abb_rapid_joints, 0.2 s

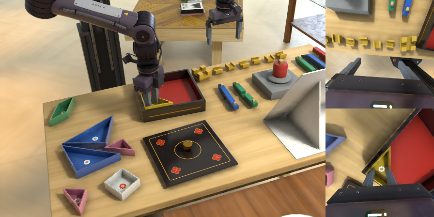R joints 69 -7 -106 64 -69 -13 120, 408 94 832, 0 0 -100, -67 75 0, 31. L joints 83 114 -118 124 -58 -16 94, 204 449 903, 0 0 -100, 0 -100 0, 110. Torso joints 830. Base. Camera 1398 -122 1557, -78 20 -60, 29 95 -7
T_ROB_R: MoveAbsJ [68.9,-7.2,-106.2,64.3,-68.7,-13.4,120.3], vmax, fine, tool0;
T_ROB_R: g_MoveTo 31.4;
T_ROB_L: MoveAbsJ [82.6,114.3,-118.1,123.7,-58.4,-15.9,94.1], vmax, fine, tool0;
T_ROB_L: g_MoveTo 110.0;
Set_torso [829.9];
Set_base [0.0,0.0,0.0];

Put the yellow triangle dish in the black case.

T_ROB_R: MoveAbsJ [68.4,-7.5,-106.6,63.1,-68.0,-13.4,119.5], vmax, fine, tool0;
T_ROB_R: g_MoveTo 36.2;
T_ROB_L: MoveAbsJ [82.6,114.2,-118.1,123.6,-58.5,-15.8,94.2], vmax, fine, tool0;
